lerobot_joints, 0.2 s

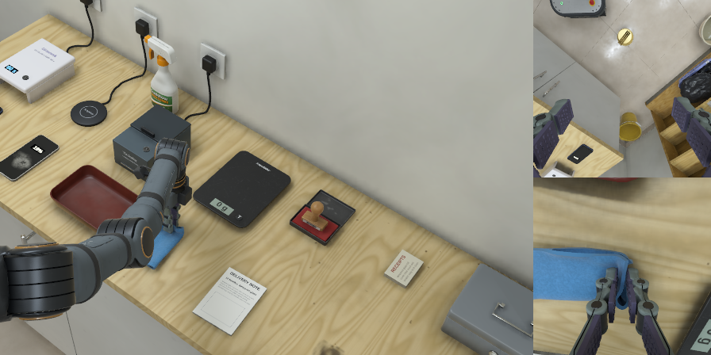R joints 40 23 38 19 -85 109, 553 -425 22, -6 4 -100, 79 -61 -7, 10. L joints -2 134 119 129 -69 22, 401 338 398, 0 0 -100, 0 100 0, 106. Torso joints 899. Camera -559 -385 1431, 65 -16 -74, -15 -99 7
{"right_j1.pos": 40.1, "right_j2.pos": 22.6, "right_j3.pos": 37.9, "right_j4.pos": 18.6, "right_j5.pos": -84.7, "right_j6.pos": 109.4, "right_grip.pos": 9, "left_j1.pos": -1.7, "left_j2.pos": 134.0, "left_j3.pos": 119.0, "left_j4.pos": 129.4, "left_j5.pos": -68.7, "left_j6.pos": 22.0, "left_grip.pos": 100, "t1.pos": 898.9}

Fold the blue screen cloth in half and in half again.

{"right_j1.pos": 39.8, "right_j2.pos": 22.5, "right_j3.pos": 37.8, "right_j4.pos": 18.5, "right_j5.pos": -84.3, "right_j6.pos": 109.4, "right_grip.pos": 5, "left_j1.pos": -2.0, "left_j2.pos": 134.5, "left_j3.pos": 118.9, "left_j4.pos": 129.9, "left_j5.pos": -68.4, "left_j6.pos": 21.8, "left_grip.pos": 100, "t1.pos": 898.6}
